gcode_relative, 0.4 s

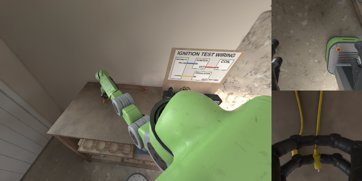R 681 -360 33, 11 -9 -99, -64 -77 0, 0, tips 18 -7 126, 18 4 125, -18 11 128, -18 -11 127. L 429 365 -22, 0 0 -100, 0 -100 0, 126, tips 18 74 147, 18 -74 147, -18 -74 147, -18 74 147. Base. Head -48 42. Camera 90 -62 668, 49 -55 -67, -74 -67 0

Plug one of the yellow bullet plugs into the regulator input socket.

T1 G91 G1 X-11.6 Y-6.5 Z8.9
